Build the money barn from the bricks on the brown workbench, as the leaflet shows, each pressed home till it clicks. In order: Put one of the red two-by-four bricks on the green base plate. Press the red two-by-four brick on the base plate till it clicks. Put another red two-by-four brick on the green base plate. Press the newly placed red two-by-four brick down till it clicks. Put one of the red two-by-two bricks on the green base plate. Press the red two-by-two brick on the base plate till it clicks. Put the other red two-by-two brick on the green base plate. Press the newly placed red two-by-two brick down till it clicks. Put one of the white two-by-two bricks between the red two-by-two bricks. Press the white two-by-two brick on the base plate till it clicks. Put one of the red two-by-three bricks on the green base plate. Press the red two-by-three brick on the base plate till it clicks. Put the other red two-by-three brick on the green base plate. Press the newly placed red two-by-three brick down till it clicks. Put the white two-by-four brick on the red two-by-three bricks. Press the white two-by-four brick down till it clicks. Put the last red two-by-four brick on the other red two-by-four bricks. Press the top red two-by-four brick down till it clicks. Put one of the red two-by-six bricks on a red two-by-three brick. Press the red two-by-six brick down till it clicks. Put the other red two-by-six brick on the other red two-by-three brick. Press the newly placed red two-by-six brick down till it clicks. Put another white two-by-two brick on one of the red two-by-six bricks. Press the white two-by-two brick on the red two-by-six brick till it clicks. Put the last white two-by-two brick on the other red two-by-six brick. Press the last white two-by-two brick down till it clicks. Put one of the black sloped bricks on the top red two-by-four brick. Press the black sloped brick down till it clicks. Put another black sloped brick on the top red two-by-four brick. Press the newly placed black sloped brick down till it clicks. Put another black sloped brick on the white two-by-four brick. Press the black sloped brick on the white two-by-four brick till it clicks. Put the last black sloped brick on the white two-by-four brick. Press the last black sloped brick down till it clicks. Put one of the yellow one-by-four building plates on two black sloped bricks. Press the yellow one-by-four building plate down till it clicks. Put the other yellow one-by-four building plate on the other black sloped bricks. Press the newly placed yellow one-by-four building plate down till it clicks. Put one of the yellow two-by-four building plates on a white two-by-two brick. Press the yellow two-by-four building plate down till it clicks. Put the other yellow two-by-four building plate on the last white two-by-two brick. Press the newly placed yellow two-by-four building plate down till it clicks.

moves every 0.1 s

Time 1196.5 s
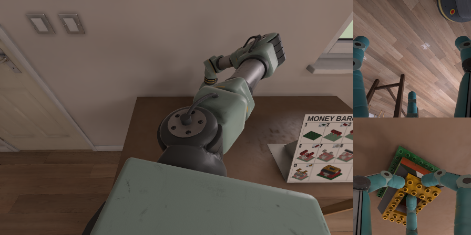C547 R542645406500600500542500409032t500478632i523511633m479511633e563548351 L456580080500600500522500597142t500582647i571459647m429459647e406528128 E422547

hold
hold
R501500499
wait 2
Ri486498493m513498493
Ri495499498m505499498
Rt500499500i501500500m499500500
Rt500498500i502501500m498501500
Rt500496500i503502500m497502500
Rt500495500i504503500m496503500
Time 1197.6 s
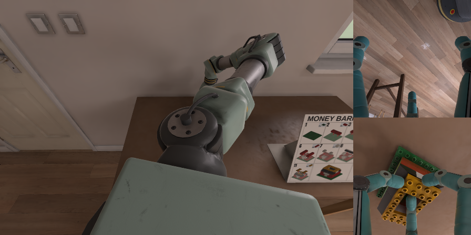C547 R542645406501600500542499409035t500477631i524512633m477512633e563548351 L456580080500600500522500597142t500582647i571459647m429459647e406528128 E422547

Rt500492501i504503500m495504500
hold
R500498499m498502500
hold
R501497499t500499500i500501500
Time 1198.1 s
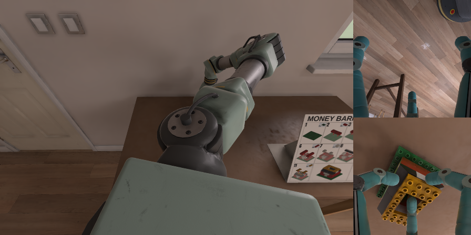C547 R542645406500600500542499409047t500469632i528515633m472515633e562548351 L456580080500600500522500597142t500582647i571459647m429459647e406528128 E422547

R501493499
R501488499
R502481498
R504477495501500501500e511490490
R507480491e512489489
